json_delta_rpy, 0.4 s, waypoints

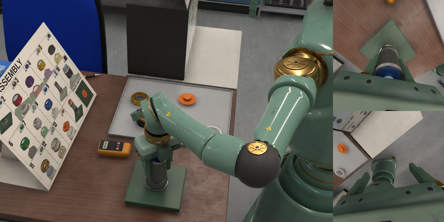R 380 -158 263, 0 0 -100, 0 -100 0, 110. L 354 486 83, 0 0 -100, -49 -87 0, 51. Base. Camera -88 1172 1032, 39 -63 -67, -84 -55 3

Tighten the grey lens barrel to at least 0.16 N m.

{"right": {"position": {"x": 1.2, "y": 0.7, "z": -0.9}, "rotation": {"roll": 0.0, "pitch": 0.1, "yaw": 0.0}}, "left": {"position": {"x": 0.0, "y": 0.0, "z": -2.0}, "rotation": {"roll": 0.0, "pitch": 0.0, "yaw": -18.2}, "grip": 0.43}, "base": {"forward": -0.2, "left": 0.0, "turn_left": 0.1}}
